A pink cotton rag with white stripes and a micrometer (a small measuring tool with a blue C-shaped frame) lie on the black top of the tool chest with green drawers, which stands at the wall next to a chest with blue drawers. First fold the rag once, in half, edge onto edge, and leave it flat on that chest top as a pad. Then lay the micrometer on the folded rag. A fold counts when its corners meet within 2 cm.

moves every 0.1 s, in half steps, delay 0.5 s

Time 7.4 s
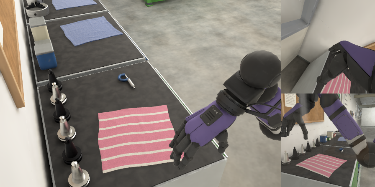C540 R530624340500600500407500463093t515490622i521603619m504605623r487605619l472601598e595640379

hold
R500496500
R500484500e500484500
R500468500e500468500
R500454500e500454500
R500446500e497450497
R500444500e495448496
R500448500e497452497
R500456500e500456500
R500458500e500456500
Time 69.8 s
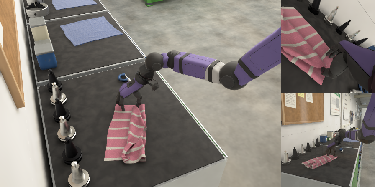C540 R483691456502600501402502482045t515517622i521578623m504578623r487578619l472580607e574629425

hold
hold
Rt500499500i500501500m500501500r500502500l500501500
Rt500489500i500510500m499511500r500510500l500509498
R501502498t500478499i500517499m499522500r501514500l500514495
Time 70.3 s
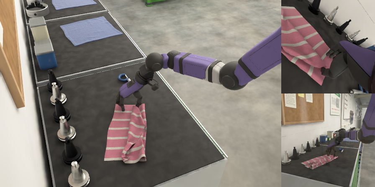C540 R483691456502600501402502482046t515517622i521578623m505578623r487578619l472580607e574629425

Rt500473498i500518498m499528499r500519500l500516494
R501504498t501479497m500524497r500513500
R500504500t500495500m500515497
Rt500504501i500502499
Rt500506502m500500501
Rm500493502
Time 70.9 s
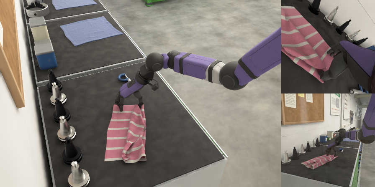C540 R483691455502600501402502482083t515497621i521594622m504598623r488593619l472594602e574629425

Rm500489503
Rm500489502
Rt500502500i500499500m500496501r500497500l500498501
Rt500508501i500496501m500498501r500496500l500497502
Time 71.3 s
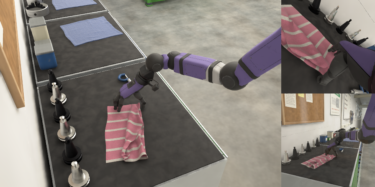C540 R483692455502600501402502482093t515494621i521599621m504612620r487600619l472598600e574629425

Rt500512501i500494502m500497501
hold
Rt500505500r500498500l500498501
Ri500498500m500495500r500496500l500497501
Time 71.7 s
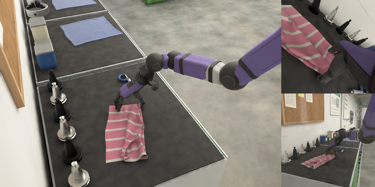C540 R483691455502600501402502482090t515495622i521599621m504603623r487599619l472598600e574629425

R503500500t500499499l500497501
R501482498499502502500t500498499r500497500l500498501
R497462497499504504500t500500499i500498500m500495500r500496500l500497502
R488460492498512514500t500495500i500503500r500503500l500502499
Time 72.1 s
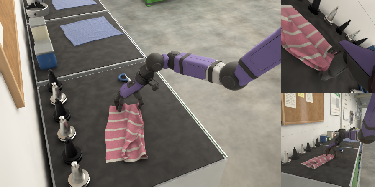C540 R483691456502600501402502482077t515506623i521593622m504602623r487596619l472595602e574629425

R481472486498518524500t500490500i500508499m500503500r500507500l500507497
R484488481496518526500
R489494491498512514500r500506500
hold
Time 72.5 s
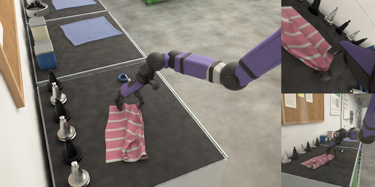C540 R483688455500600500401500483074t515505622i521591622m504597623r487591619l472591603e575629424

hold
hold
R492506493499504510500
R486512488498508517500
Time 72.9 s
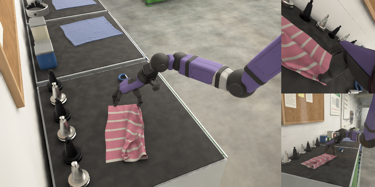C540 R480684453486599499401486494088t515496622i521599621m504600623r487598619l472598600e580633419

R485518487498506514500
R481518497500504506500
R473512503
R469506499
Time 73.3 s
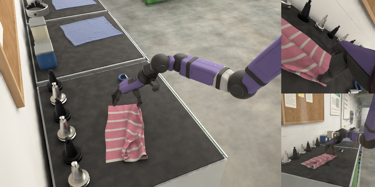C540 R479684453484599500401484495089t515495622i521599621m504600623r487601619l472598600e581634418

R465500501
R465500501
R465498501
R465498501
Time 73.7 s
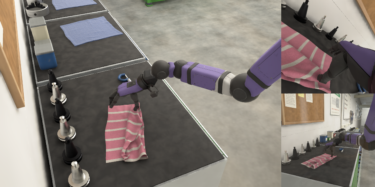C540 R475687451479598500402479499089t515495622i521599621m504600623r487601619l472598600e581634416

R466500503
R465500504
R465500501
R466500503
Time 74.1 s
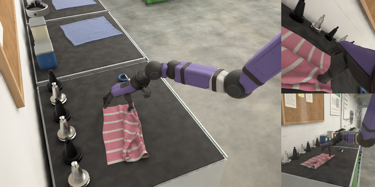C540 R468687451479598500402479499089t515495622i521599621m504600623r487601619l472598600e575632418

R479500503
hold
hold
hold
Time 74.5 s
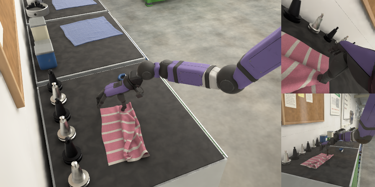C540 R461687452479598500402479499089t515495622i521599621m504600623r487601619l472598600e569628421

hold
R506486502t500508500i500492502m500492500r500491500l500494503
R511472502t500512500i500489502m500488500r500488500l500491504
R516468503500496500500t499512500i500489502m500489500r500488500l500491504
R517478502500490500500t499511500i500489501m500488500r500488500l500490503
